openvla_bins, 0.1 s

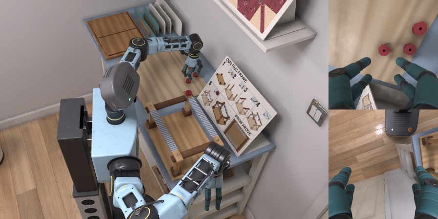R 157 282 1233, -2 65 76, -11 -76 64, 112, tips 19 -66 131, 19 66 131, -19 66 131, -19 -66 131. L 153 -197 1940, -2 66 75, 70 -53 48, 44, tips 19 30 131, 19 -30 131, -19 -30 131, -19 29 131. Base. Camera 2259, 1 -65 -76

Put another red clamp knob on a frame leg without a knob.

128 128 128 128 128 128 255 128 128 128 128 128 128 128 128 128 128 128 128 128 128 128 128 128 128 101 128 128 128 128 128 128 128 128 128 128 128 128 128 128 128
